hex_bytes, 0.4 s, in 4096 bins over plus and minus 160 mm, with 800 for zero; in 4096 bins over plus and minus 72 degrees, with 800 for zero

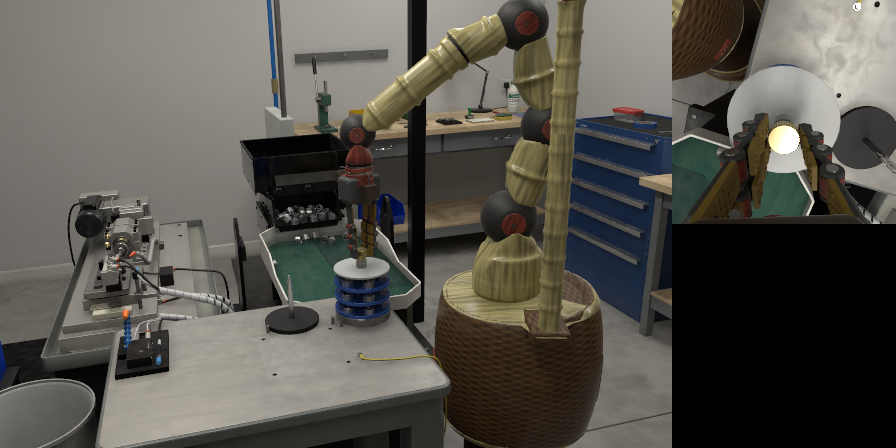R 39 513 1393, 0 100 0, -81 0 -58, 29. Base. Camera 690, -1 31 95, 100 4 0

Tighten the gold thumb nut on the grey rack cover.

7FF8068027FB7FCD13FFF800800800
